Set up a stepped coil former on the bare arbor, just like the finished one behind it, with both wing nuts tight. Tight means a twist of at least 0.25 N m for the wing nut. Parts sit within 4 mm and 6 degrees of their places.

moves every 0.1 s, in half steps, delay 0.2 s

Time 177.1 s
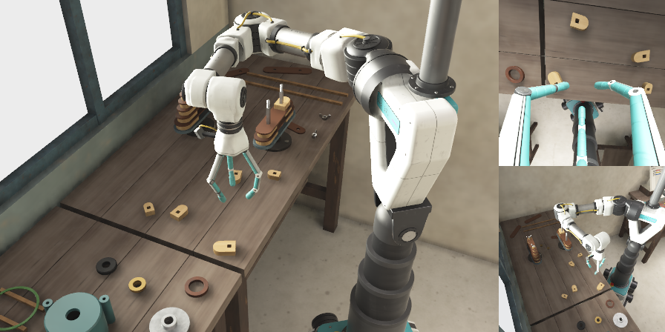C540 R490736500501600503574497568059t500464699i531518700m469518700e507664588

R480572432499468503500
R489548461497482504500
R495524485
R500510496
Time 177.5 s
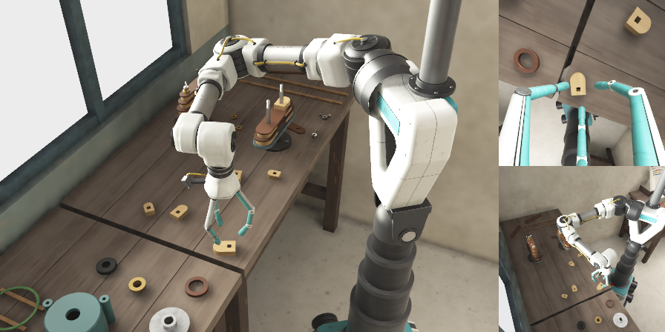C540 R485752483501600503553497585059t500464699i531518700m469518700e494673571

hold
hold
hold
hold
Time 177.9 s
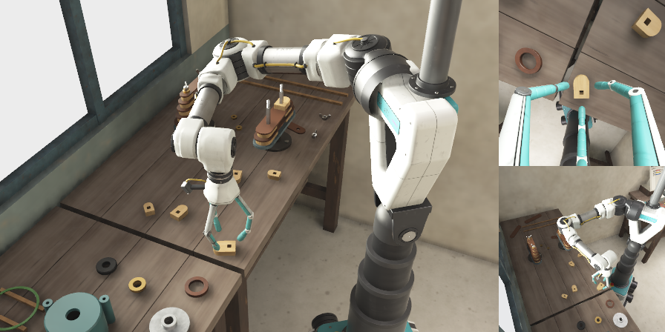C540 R484753482500600502552499585059t500464699i531518700m469518700e494675570

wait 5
R504516498500498500500
R505532497500496500500
R507544496
R507542496
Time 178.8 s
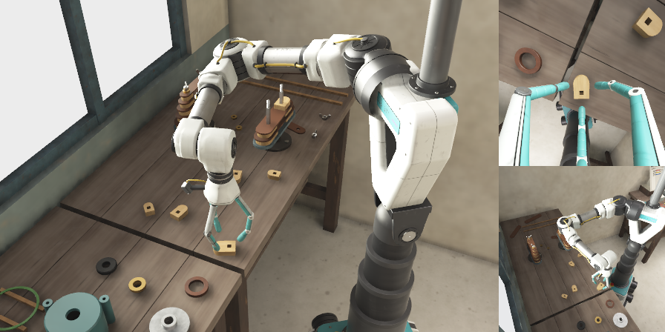C540 R484755482500600502551499586059t500464699i531518700m469518700e494675570

R505534497
R504524498
hold
hold
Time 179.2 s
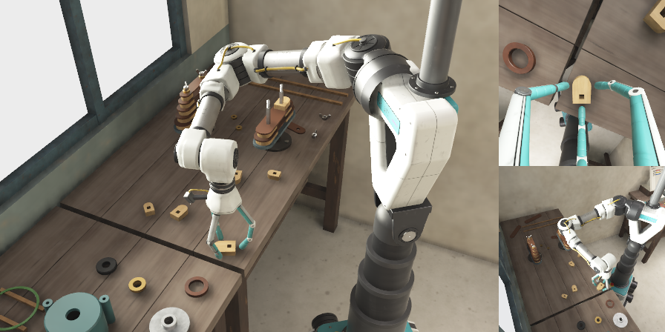C540 R485762481500600502550499586059t500464699i531518700m469518700e495678569

R502502499
Rt500505500i495497500m505497500
Rt500511500i490494500m510494500
Rt500512500i489494500m511494500
Rt500506500i495497500m505497500
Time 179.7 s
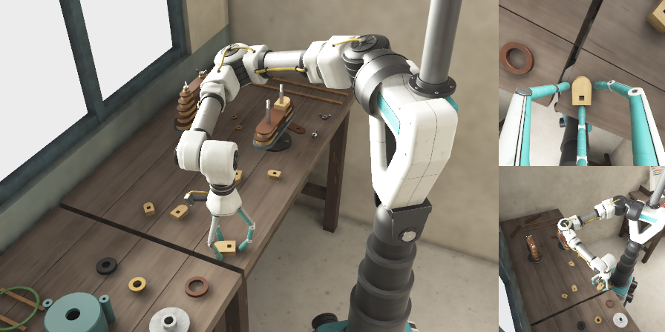C540 R485763481500600502550499586053t500467699i529516700m471516700e495679569

Rt500502499i495497498m504498498
Rt500503498i493495497m506497497
hold
Rt500505499i496496499m502499500
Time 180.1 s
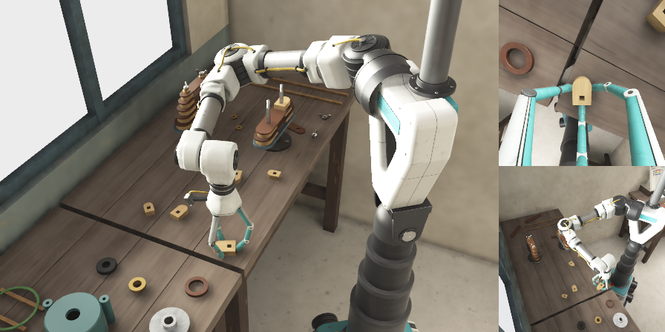C540 R485763481500600502550499586041t500472699i523514699m478513699e495679569

R502496499i497495499
R502490499
R501480497
R501472497i497493499
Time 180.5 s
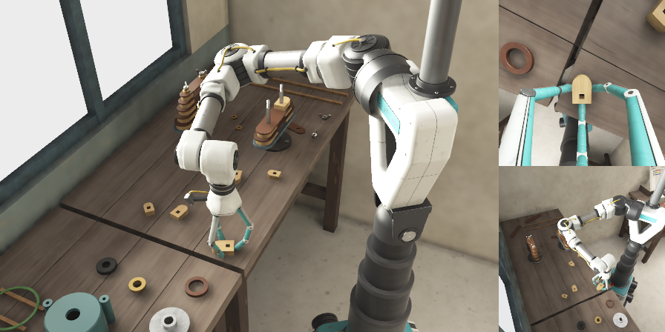C540 R485762482500600502550499586038t500473699i522514699m480512699e495679569

R501462497
R502456499m503498499
R502462499
hold
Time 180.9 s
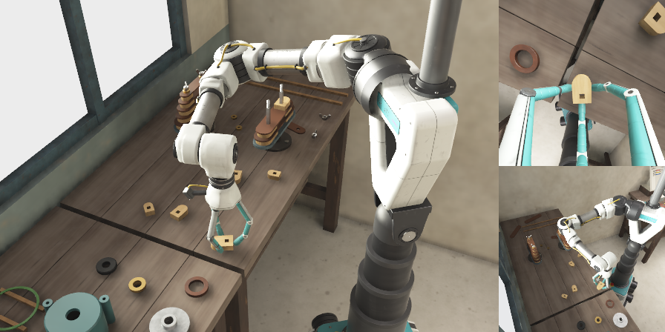C540 R485757481500600501551499586038t500473699i523513699m480511699e494677569

Rt500504499i495495498m501500499
hold
hold
R505490506502496499500
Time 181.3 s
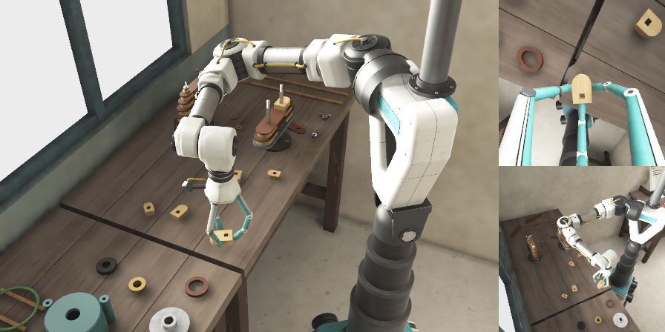C540 R485753481500600501551499586038t500472699i524513699m481511698e494675570

R512476519500492500500
R520446550500484500500m500499500
R531418581500476500500
R540396612501466502500
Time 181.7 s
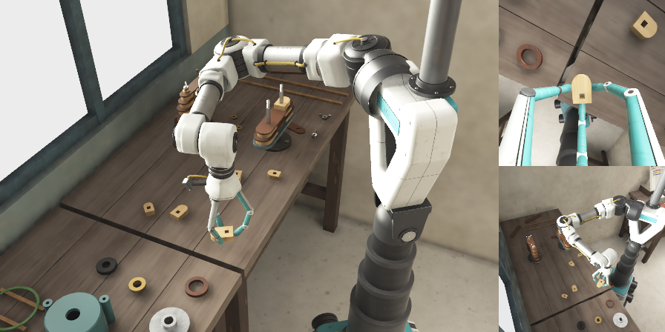C540 R486750484500600502548499588038t500472699i524513699m481511698e494674571

R550388632500460500500
R550384642500458500500
R549382648502456499500
R548398646502456499500
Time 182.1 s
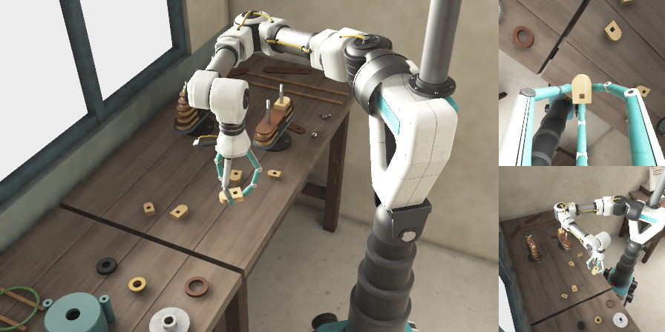C540 R492732504498600501528499596038t500472699i523513699m481511698e507664589

R551420644502456499500
R550452642502456499500
R549476643502456499500e706474552
R549494643502456499500e706482530
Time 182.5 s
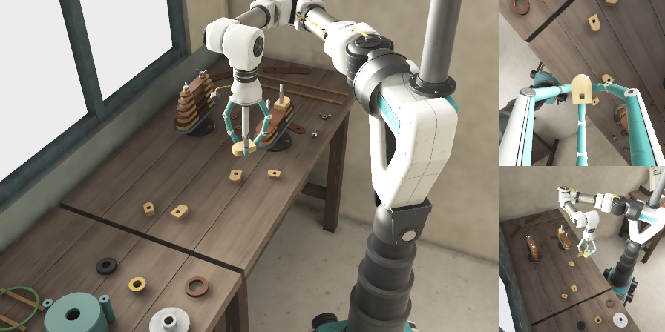C540 R500714531498600500501500600038t500472699i523513699m481511698e537654609

R550500642502456499500e702490512
R553502643502456499500
R550502642503456501500
R546504633503460501500
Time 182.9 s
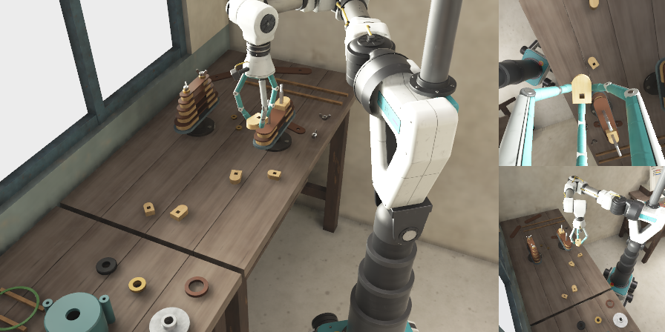C540 R509713557497600500474500597038t500472699i523513699m481511698e573650616

R539506615503464501500t500505499m502499500e609502473
R526504581502474499500e569504482
R516502546502484499500e539506489
R507500519
